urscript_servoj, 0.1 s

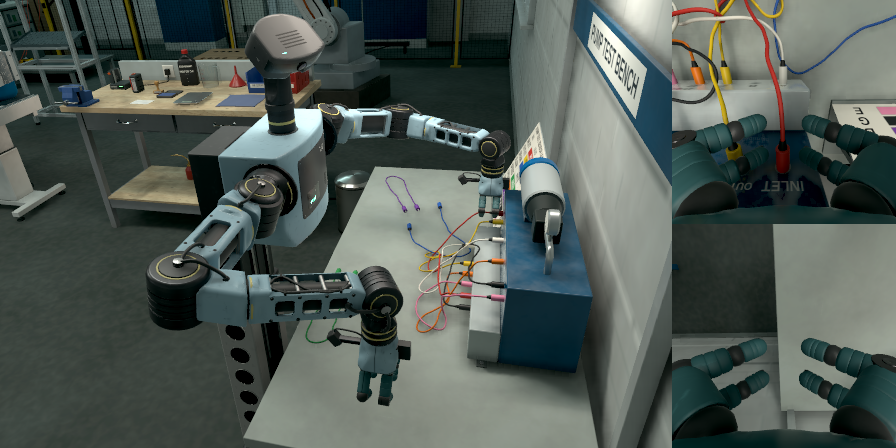R joints 69 98 -79 125 87 -80 -62, 345 -400 184, 0 0 -100, 1 100 0, 29, tips 19 -22 109, 19 23 109, -19 23 109, -19 -23 109. L joints 67 56 -72 83 78 -88 -65, 523 341 149, 0 0 -100, 2 100 0, 30, tips 19 23 109, 19 -23 109, -19 -23 109, -19 23 109. Torso joints 811. Base. Camera 483 -1048 917, -25 83 -50, 96 26 -6
servoj([1.2048, 1.7075, -1.3780, 2.1739, 1.5113, -1.4012, -1.0843]) # right
rq_move(189) # right
set_thumb([0.019, -0.022, 0.109]) # right
set_index([0.019, 0.023, 0.109]) # right
set_middle([-0.019, 0.023, 0.109]) # right
set_ring([-0.019, -0.023, 0.109]) # right
servoj([1.1698, 0.9777, -1.2501, 1.4570, 1.3545, -1.5280, -1.1424]) # left
rq_move(187) # left
set_thumb([0.019, 0.023, 0.109]) # left
set_index([0.019, -0.023, 0.109]) # left
set_middle([-0.019, -0.023, 0.109]) # left
set_ring([-0.019, 0.023, 0.109]) # left
set_torso([0.811])
set_base([0.000, 0.000, 0.0000])

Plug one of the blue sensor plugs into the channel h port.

servoj([1.2050, 1.7108, -1.3780, 2.1776, 1.5114, -1.4005, -1.0838]) # right
rq_move(188) # right
servoj([1.1660, 1.1155, -1.2166, 1.6731, 1.3970, -1.5752, -1.0431]) # left
rq_move(189) # left
set_middle([-0.019, -0.024, 0.109]) # left
set_base([0.000, 0.000, -0.0006])
